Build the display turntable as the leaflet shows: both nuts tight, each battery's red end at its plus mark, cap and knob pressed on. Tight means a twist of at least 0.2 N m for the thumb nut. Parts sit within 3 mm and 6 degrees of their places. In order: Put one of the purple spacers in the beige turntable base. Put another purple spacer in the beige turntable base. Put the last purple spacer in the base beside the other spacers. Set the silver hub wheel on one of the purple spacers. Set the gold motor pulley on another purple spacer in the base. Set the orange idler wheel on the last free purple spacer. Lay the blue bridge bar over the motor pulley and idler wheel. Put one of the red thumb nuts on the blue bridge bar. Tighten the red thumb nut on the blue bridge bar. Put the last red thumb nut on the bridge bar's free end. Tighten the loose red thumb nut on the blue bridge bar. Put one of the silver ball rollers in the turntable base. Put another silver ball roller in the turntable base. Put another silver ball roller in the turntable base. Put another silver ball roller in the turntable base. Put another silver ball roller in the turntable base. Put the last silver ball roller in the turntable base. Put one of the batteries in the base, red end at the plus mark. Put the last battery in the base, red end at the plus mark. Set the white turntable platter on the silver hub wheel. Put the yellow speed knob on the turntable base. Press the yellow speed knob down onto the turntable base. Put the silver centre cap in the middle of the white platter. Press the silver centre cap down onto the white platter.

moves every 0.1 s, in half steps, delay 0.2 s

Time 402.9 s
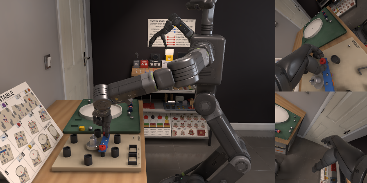C516 R534536680499600500403499524096t515488623i521606624m504606625r487607622l472604602e611527719 L464608483501600499519499402030t516476624i524431625m506431625r490459564l479461558e537535455

L498474502
L499470504500498500500
L498472509500494500500
L492478514500486500500
L484486521500478500500
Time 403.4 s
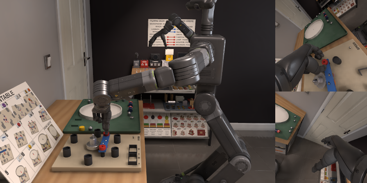C516 R534536680500600500403499524096t515488623i521606624m504606625r487607622l472604602e611527719 L464603483501600499519499402030t516476624i524431625m506431625r490460566l479461559e539533455

L479492528500472500500
L477496531500468500500
L478496533500464500500
L478498533500464500500
L478498535500466500500
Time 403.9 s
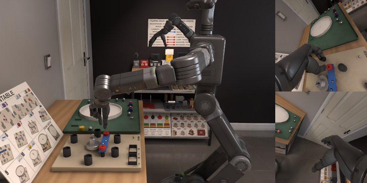C516 R534536680500600500403499524096t515488623i521606624m504606625r487607622l472604602e611527719 L460600489501600499541499409030t515476624i524431625m506431625r490460566l479461559e540533454

L476500535500466500500
L476500535500464500500
L478500537500464500500
L478500537500466500500
L480502534500466500500e485494507
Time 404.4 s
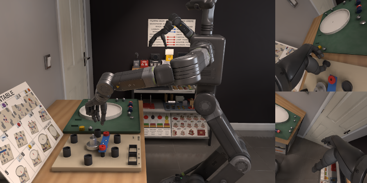C516 R534536680500600500403499524096t515488623i521606624m504606625r487607622l472604602e611527719 L454600498502600499568498427030t515476624i524431625m506431625r490460566l479461559e538533455

Re498500500 L480504532500466500500
L476504535500464502500
L475510539500464500500
L472512544500464500500e461500521
L472520544500466500500
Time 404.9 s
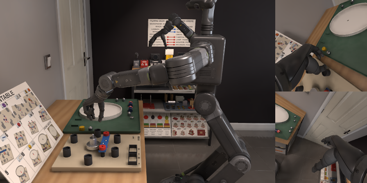C516 R534536680500600500403499524096t515488623i521606624m504606625r487607622l472604602e611527719 L448602507502600500587499451030t515476624i524431625m506431625r490460566l479461559e533534458

L471522542498466500500
L474524533500472500500
L480524524500480502500
L488524512500488502500
L495522507
